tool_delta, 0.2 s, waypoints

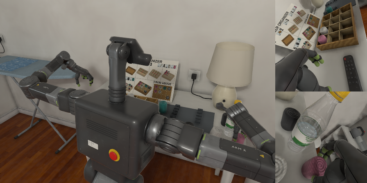R 487 673 720, 0 100 0, 88 0 48, 45, tips 15 14 125, 24 75 125, 6 74 125, -9 41 58, -21 41 52. L -384 571 1165, 0 100 0, -99 0 -15, 61, tips 15 -9 125, 24 -85 126, 6 -85 126, -10 -40 66, -21 -39 60. Camera 738, -2 48 88, 100 4 0

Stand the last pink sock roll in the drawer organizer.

R499499485500500500485t501512499i499493499m500495499r499501499l500500500 L500500500500500500501t500501500i500501500m500500500r500500500l500500499
